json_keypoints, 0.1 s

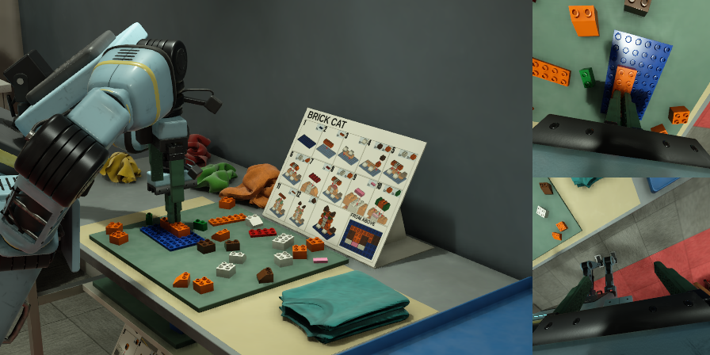R 316 -294 1139, 0 0 -100, 0 -100 0, 110. L 486 279 854, 0 0 -100, -98 -19 0, 5. Base. Camera -59 -1663 1613, 36 88 -31, 93 -38 -1
{"right": {"points": [315.5, -294.1, 1258.7, 315.6, -229.1, 1138.8, 315.7, -359.1, 1138.7]}, "left": {"points": [486.0, 278.9, 973.8, 473.5, 276.7, 853.8, 498.1, 281.5, 853.8]}, "base": [0.0, 0.0, 0.000]}

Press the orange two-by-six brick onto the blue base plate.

{"right": {"points": [316.5, -293.8, 1259.1, 316.6, -228.8, 1139.1, 316.7, -358.8, 1139.2]}, "left": {"points": [487.4, 278.8, 977.8, 473.3, 276.1, 857.9, 500.4, 281.4, 857.8]}, "base": [0.0, 0.1, 0.000]}
